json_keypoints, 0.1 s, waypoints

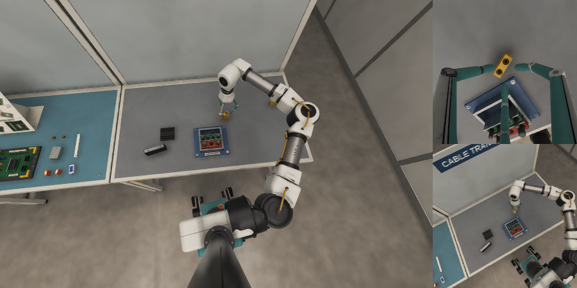R 612 -195 85, 0 0 -100, -94 -33 0, 46, tips 0 -29 199, 25 14 199, -25 15 199. Base. Camera 95 -21 945, 35 -8 -93, -23 -97 0
{"arm": {"points": [611.6, -195.4, 204.6, 642.7, -184.3, 84.7, 580.8, -206.1, 84.5], "thumb": [0.0, -29.3, 199.0], "index": [25.4, 14.4, 199.3], "middle": [-25.2, 14.6, 199.4]}, "base": [0.0, 0.0, 0.000]}

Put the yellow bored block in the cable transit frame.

{"arm": {"points": [615.4, -197.5, 198.7, 646.3, -187.4, 78.7, 584.3, -207.0, 78.7], "thumb": [0.0, -28.4, 198.9], "index": [25.5, 14.5, 199.2], "middle": [-25.3, 14.7, 199.3]}, "base": [0.4, 0.3, 0.000]}
